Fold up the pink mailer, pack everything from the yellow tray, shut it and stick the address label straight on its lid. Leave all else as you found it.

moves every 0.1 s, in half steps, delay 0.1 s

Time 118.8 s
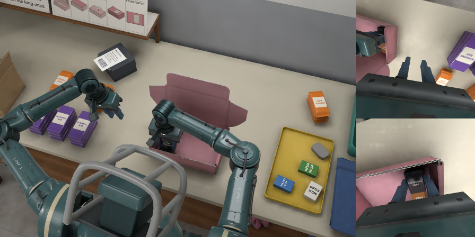C556 R482824438500600500405500532047e542766393 L439794453527596505408524533028e361757412

R500502500
hold
hold
R502478499
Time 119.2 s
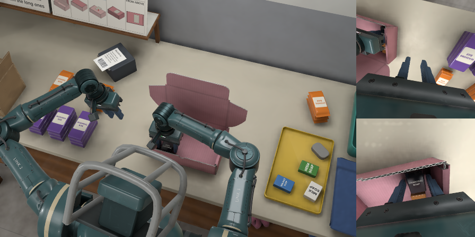C556 R482826438500600500405500532053e542766393 L439794453527596505408524533028e361757412

R508454499
R534432493
R566422485
R595428481500498500500e584460462
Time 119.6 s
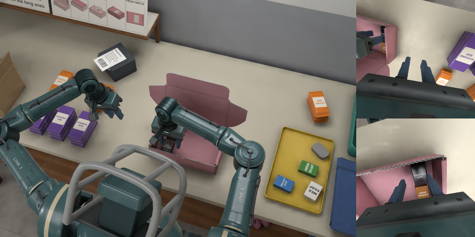C556 R487816437500600500405500532053e545762392 L439794453527596505408524533028e361757412

R611444478500492500500e589468455
R621462476500474500500e592484447
R627474475500454500500e593496438
R630488472499444498500e585504435
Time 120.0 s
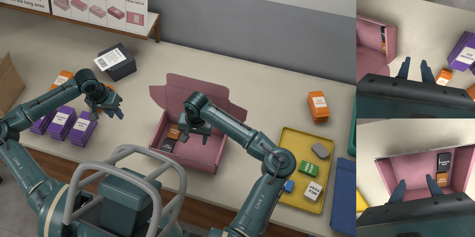C556 R511805432500600501402499519053e563756383 L439794453527596505409524533028e361757412

R629498470497444499500e580508429
R627506471497444499500e571512428
R626510473500444500504e562512428
R625510476500444500500
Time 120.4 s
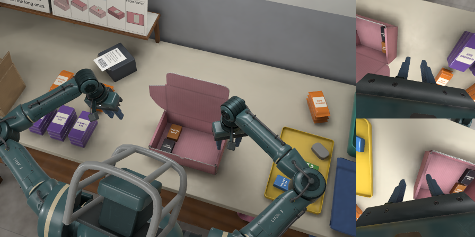C556 R538805426499600500402499478054e581758368 L439794453527596505409524533028e361757412

R628510477499444498497
R629508479499444498500
R626510478499442498500
R626510478500442500500e525506445
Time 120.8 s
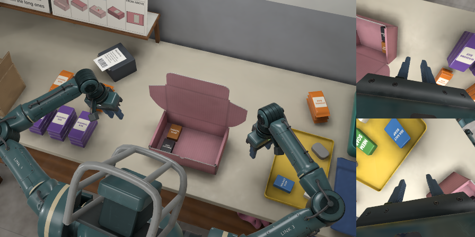C556 R566806421499600500419500441054e591761353 L439794453527596505408524533028e361757412

R626510478500444500500e520500452
R629508479501450497500
R627510480501460497504
R609510483499476498500
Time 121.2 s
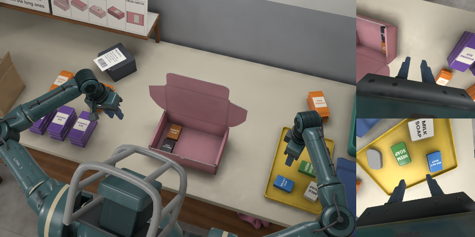C556 R593809417500600500447500415054e595762343 L439794453527596505408524533028e361757412

R582506487
R543502494500498500497
R514502498
hold
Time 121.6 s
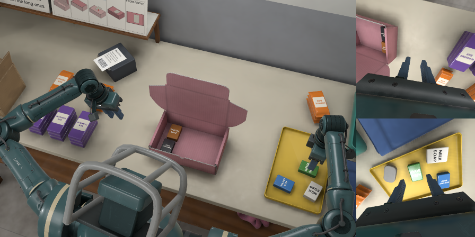C556 R607810414499600500454499411055e596763341 L439794453527596505408524533028e361757412

R500500500
hold
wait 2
R498540501501500497500
R498576501
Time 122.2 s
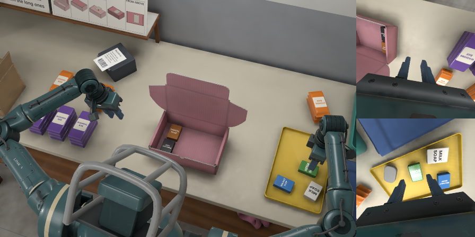C556 R607810414499600500453500411055e596763341 L439794453527596505408524533028e361757412

R497584499
R499562498e501516497
R499534498e501502497
R499512498
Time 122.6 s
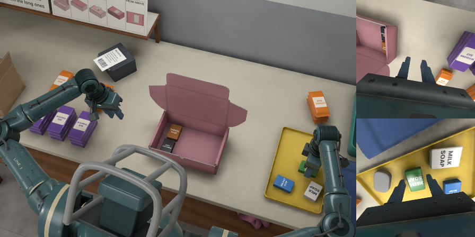C556 R607825414500600500454500411055e596768340 L439794453527596505408524533028e361757412

hold
R498500501500500500495
hold
hold
